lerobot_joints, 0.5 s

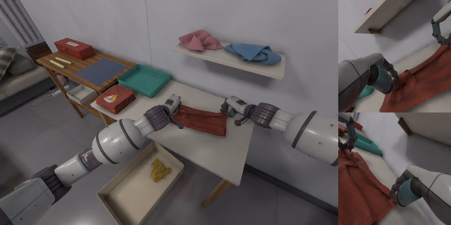R joints 91 54 -88 102 25 -30 56, 800 -182 790, 29 13 -95, 86 40 31, 0, tips 21 53 151, 31 66 155, 6 65 154. L joints 50 33 -42 114 -3 -59 49, 754 93 801, 43 -5 -90, -89 11 -43, 0, tips 22 -54 151, 33 -69 154, 6 -66 152. Torso joints 430. Base. Head 12 48. Camera 216 16 1382, 66 14 -74, 21 -98 0
{"right_j1.pos": 91.3, "right_j2.pos": 54.3, "right_j3.pos": -87.9, "right_j4.pos": 102.1, "right_j5.pos": 24.9, "right_j6.pos": -29.7, "right_j7.pos": 56.3, "right_grip.pos": 0, "right_thumb_x.pos": 20.5, "right_thumb_y.pos": 52.7, "right_thumb_z.pos": 151.3, "right_index_x.pos": 31.3, "right_index_y.pos": 65.7, "right_index_z.pos": 154.6, "right_middle_x.pos": 6.1, "right_middle_y.pos": 65.3, "right_middle_z.pos": 153.8, "left_j1.pos": 50.3, "left_j2.pos": 32.8, "left_j3.pos": -41.6, "left_j4.pos": 113.7, "left_j5.pos": -3.3, "left_j6.pos": -59.4, "left_j7.pos": 49.0, "left_grip.pos": 0, "left_thumb_x.pos": 21.8, "left_thumb_y.pos": -54.5, "left_thumb_z.pos": 150.7, "left_index_x.pos": 33.1, "left_index_y.pos": -69.3, "left_index_z.pos": 154.4, "left_middle_x.pos": 6.1, "left_middle_y.pos": -65.8, "left_middle_z.pos": 152.2, "t1.pos": 430.4, "forward.pos": 0.0, "left.pos": 0.0, "turn_left.pos": 0.0, "pan.pos": 12.0, "tilt.pos": 48.0}

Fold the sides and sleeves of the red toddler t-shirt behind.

{"right_j1.pos": 87.9, "right_j2.pos": 54.0, "right_j3.pos": -85.4, "right_j4.pos": 101.0, "right_j5.pos": 20.0, "right_j6.pos": -27.8, "right_j7.pos": 58.5, "right_grip.pos": 0, "right_thumb_x.pos": 25.7, "right_thumb_y.pos": 81.1, "right_thumb_z.pos": 138.1, "right_index_x.pos": 28.6, "right_index_y.pos": 44.1, "right_index_z.pos": 144.5, "right_middle_x.pos": 6.6, "right_middle_y.pos": 55.5, "right_middle_z.pos": 148.7, "left_j1.pos": 48.1, "left_j2.pos": 32.9, "left_j3.pos": -41.9, "left_j4.pos": 112.8, "left_j5.pos": -8.6, "left_j6.pos": -55.1, "left_j7.pos": 51.9, "left_grip.pos": 0, "left_thumb_x.pos": 25.5, "left_thumb_y.pos": -80.6, "left_thumb_z.pos": 137.9, "left_index_x.pos": 28.7, "left_index_y.pos": -48.0, "left_index_z.pos": 145.1, "left_middle_x.pos": 6.6, "left_middle_y.pos": -58.8, "left_middle_z.pos": 148.9, "t1.pos": 430.1, "forward.pos": 0.2, "left.pos": 0.0, "turn_left.pos": 0.0, "pan.pos": 12.0, "tilt.pos": 48.0}
